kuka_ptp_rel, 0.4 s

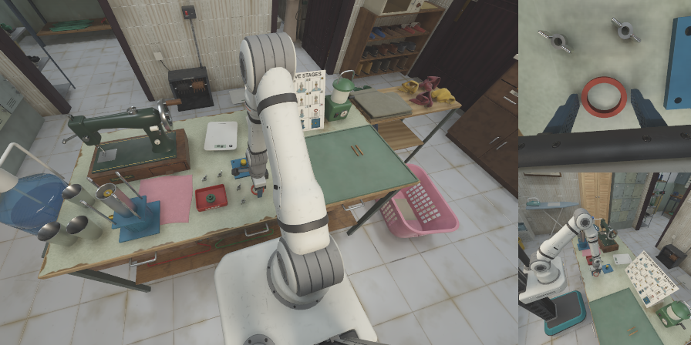R joints 1 45 128 0 7 -88, 454 -6 17, 0 0 -100, 100 -4 0, 69. Torso joints 580. Base. Camera -7 128 801, 56 -17 -81, -30 -96 0

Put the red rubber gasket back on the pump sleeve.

PTP_REL {A1 0.01, A2 0.06, A3 -0.14, A4 0.14, A5 0.16, A6 -0.14}
GRIP(62.8)
